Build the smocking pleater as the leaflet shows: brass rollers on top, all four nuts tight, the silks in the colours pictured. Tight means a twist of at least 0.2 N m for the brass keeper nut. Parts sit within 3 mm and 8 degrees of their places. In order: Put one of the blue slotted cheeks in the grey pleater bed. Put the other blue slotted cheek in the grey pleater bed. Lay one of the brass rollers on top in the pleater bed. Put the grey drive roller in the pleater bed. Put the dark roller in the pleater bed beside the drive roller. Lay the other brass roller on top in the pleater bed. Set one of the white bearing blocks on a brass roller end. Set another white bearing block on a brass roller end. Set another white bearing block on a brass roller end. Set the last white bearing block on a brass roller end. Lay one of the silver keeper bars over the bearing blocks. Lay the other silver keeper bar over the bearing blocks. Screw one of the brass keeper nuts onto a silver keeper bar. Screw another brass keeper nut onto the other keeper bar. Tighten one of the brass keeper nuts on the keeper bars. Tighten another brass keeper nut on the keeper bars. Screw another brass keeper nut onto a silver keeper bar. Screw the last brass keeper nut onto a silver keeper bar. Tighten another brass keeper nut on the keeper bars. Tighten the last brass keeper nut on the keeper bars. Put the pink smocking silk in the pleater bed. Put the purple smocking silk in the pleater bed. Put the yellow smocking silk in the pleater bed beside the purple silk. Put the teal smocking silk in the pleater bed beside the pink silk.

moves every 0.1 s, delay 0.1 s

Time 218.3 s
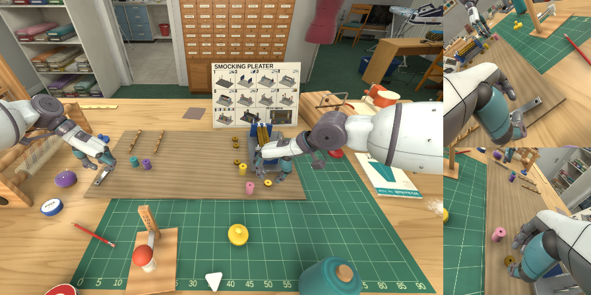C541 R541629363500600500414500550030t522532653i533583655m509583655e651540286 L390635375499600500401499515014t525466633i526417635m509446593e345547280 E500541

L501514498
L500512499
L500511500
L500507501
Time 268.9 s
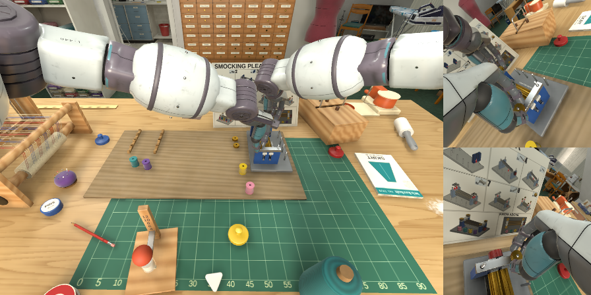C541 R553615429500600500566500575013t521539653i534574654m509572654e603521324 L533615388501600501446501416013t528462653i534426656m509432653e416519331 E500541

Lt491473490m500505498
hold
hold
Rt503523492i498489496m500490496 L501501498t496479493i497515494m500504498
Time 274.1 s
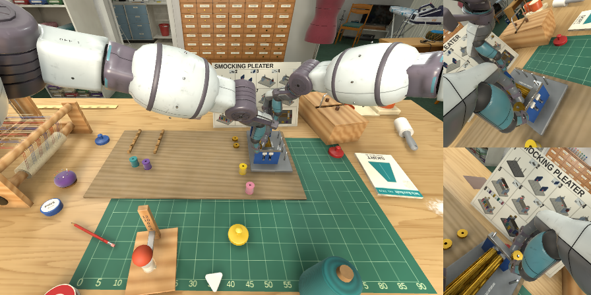C541 R552615429500600500474500597015t521538653i534573654m509574653e621526314 L532615388501600501446501416015t529462653i534423655m508431652e415519330 E500541

R499500500500525500500e487489507 Lt500500499m500499500
R499500500500525499500 L502500498t499500500i500499500m500499500
R499500500500525499500 Lt499501500i500498500m500498500
R500500500500525499500 Lt498505500i500493499m500492500
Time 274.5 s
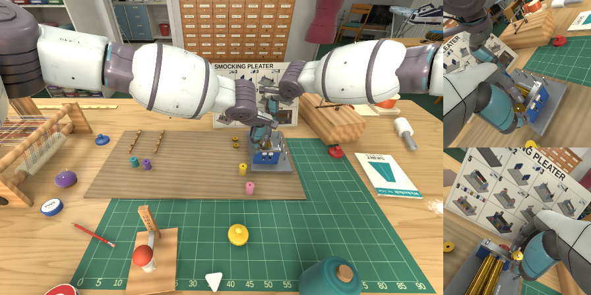C541 R552616429499600500508500600015t521538653i534573654m509574653e617522316 L533615388501600501445501416020t529465653i534421656m508428653e415519330 E500541

R500500500500526499500e481494510 Lt494508500i500491499m500486501
R500500500500526499500 Lt494506500i500494499m501485501
R499500500500525499500 Lt495501500i500498500m501493501
R499500500500525499500 Lt497498500i500501500m500499500
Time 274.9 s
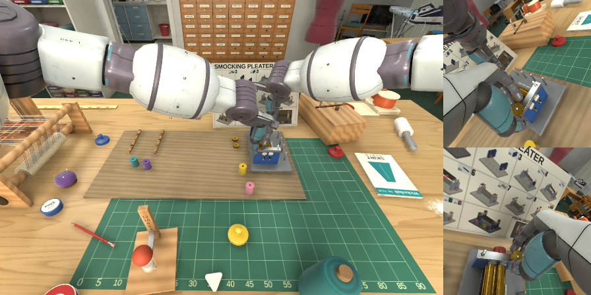C541 R552615430499600500542500591015t521539653i534573654m509574653e611520320 L533615387501600500445501416038t524471653i534413654m509413654e416519331 E500541

R500500500500524499500e476498512 Lm500502500
R500500500500517499500
R499500500500508499500t504527491m499490496
Rt503525491i498488496m499491496
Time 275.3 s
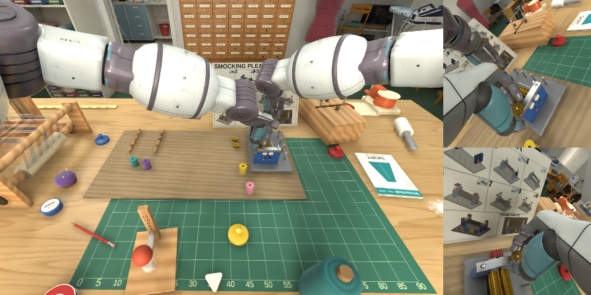C541 R552615429500600500564500577015t521539653i534573654m509574653e603520323 L533615387501600500445501416035t522469653i534414654m509414654e416519330 E500541

R500500500t503519494i498491497m499493497
Rt503519494
R500500500t503518495m500494498
hold
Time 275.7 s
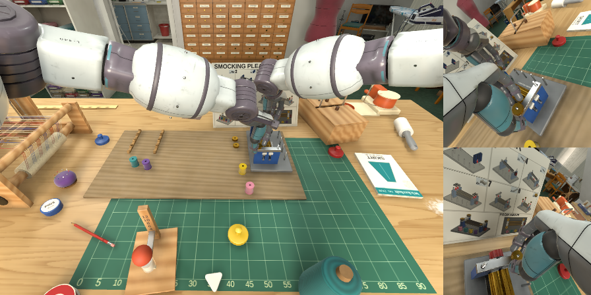C541 R552615429500600500566500575015t522539652i534574654m508574654e602520324 L533615387501600500445501416034t522469653i534414654m509414654e415519330 E500541

L499501500
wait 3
Rt501511497i499494498m500496498
Rt500502500i500499500m500499500
R500500501t500499500i500501500m500501500
hold
Rt500500499i500501500m500501500
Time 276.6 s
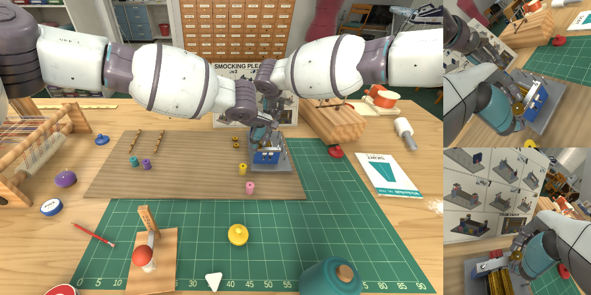C541 R552615430500600500566500575018t521537653i534575655m509576654e602520324 L533615387501600500445501416034t522469653i534414654m509414654e415519331 E500541

Rt500500499i500501500m500501500
Rt500497500i500504500m500504500
Rt500492500i500510500m500510500
Ri500508500
Rt500496500m500505500
Rt500500501
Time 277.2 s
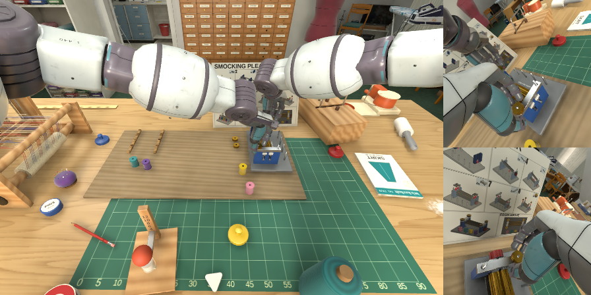C541 R552615430500600500566500575034t521530653i534584655m509585654e602520324 L533615387501600500445501416034t522469653i534414654m509414654e415519330 E500541

hold
R500499500500498500500 L500500501500498501500
R500497500500491500500t500501500 L500497501500491500500
R501496500500481500500 L500496500500482500500e511496502
R501497499500472501500 L501497499500472500500e519496504
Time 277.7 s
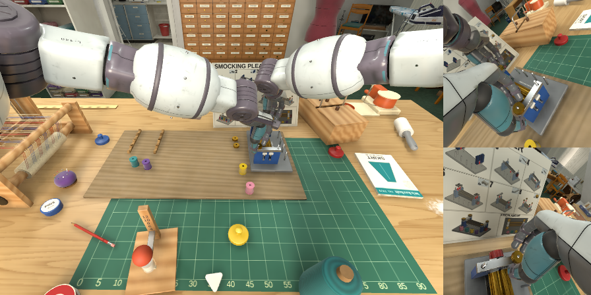C541 R552615430500600500562500578035t521530654i534585655m509586654e604520323 L533615388500600500449500414034t522469653i534414654m509414654e416519330 E500541

R501498499500465501500 L502499499500465501500
R501500499500462501500e529504484 L502501499500462501500e532501507
R501500501500462501500 L501500500500463501500
R500500501500464501500 L501499501500464501500e536498505
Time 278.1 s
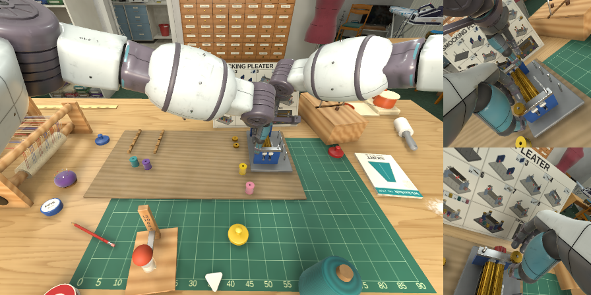C541 R552614429501600500522500598034t521530654i534585655m509586654e614520318 L532614388501600500491500400034t522469653i534414654m509414654e424519333 E500541

R500502500500467501500 L500502500500467501500
R500503500500475502500 L501503500500475502500
R501504501500483502500 L501506499500483502500
R500503501500490501500e503506499 L501504499500490501500
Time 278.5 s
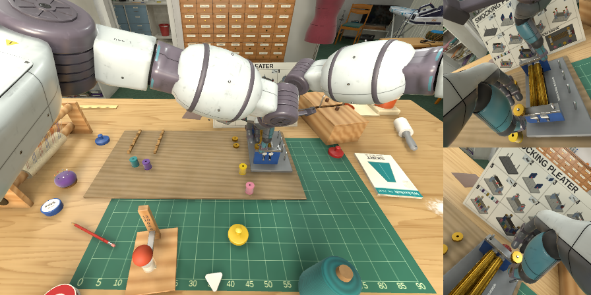C541 R552615430501600500481501598034t521530654i534585655m509586654e620524314 L532614388502600500532500405034t522469653i534414654m509414654e436520334 E500541

R499501500500494501500 L500501500500494501500
hold
R500499499500499500500 L500499500500499500500
hold
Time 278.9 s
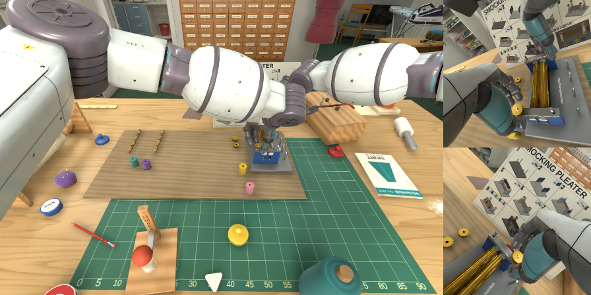C541 R552615429500600500468500595034t521530654i534585655m509586654e621526314 L533615388500600500545500411034t522469653i534414654m509414654e440521335 E500541

Rt500503500i500498500m500498500 Lt500498500i500502500m500501500
Rt500506500i500495500m500495500 Lt500495500i500505500m500504500
hold
Rt500505500i500495500m500495500 Lt500496500i500505500m500504500
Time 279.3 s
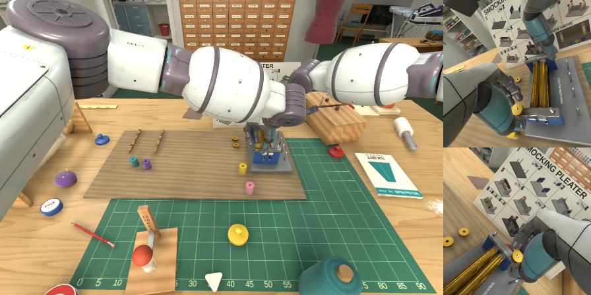C541 R552615429500600500468500595032t521532654i534584655m509585654e621526314 L533615388500600500545500411033t522468653i534415654m509415654e440521335 E500541

Rt500501500i500495500m500495500 Lt500501500i500505500m500504500
Ri500495500m500495500 Li500505500m500504500
Ri500495500m500495500 Li500505500m500504500
Ri500499500m500498500 Li500505500m500504500
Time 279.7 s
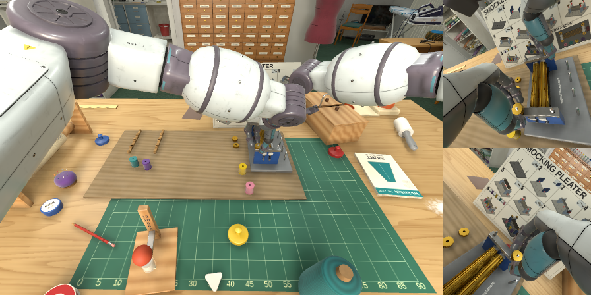C541 R552615429500600500468500595021t521536654i534577655m509578654e621526314 L533615388500600500545500411024t522467654i534423655m509421654e440521335 E500541

Rt501513496i499495498m500496498 Li500505500m500504500
Rt502525493i498491497m500492496 Li499502500m500504500
Rt503531489i497487495m499488494 L500500499500502500500i499500500m500504501
L500500499500511500500t500492498i499505498m500502499e492496499
